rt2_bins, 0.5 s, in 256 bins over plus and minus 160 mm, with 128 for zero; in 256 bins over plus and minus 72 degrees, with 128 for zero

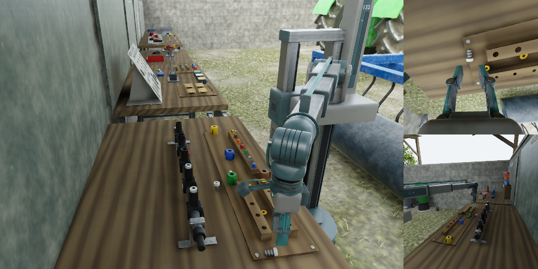R 760 -522 77, 0 0 -100, -98 20 0, 34. Camera 1237 -783 568, -90 15 -41, 16 99 -1

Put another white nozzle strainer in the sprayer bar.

0 129 129 120 128 128 130 166
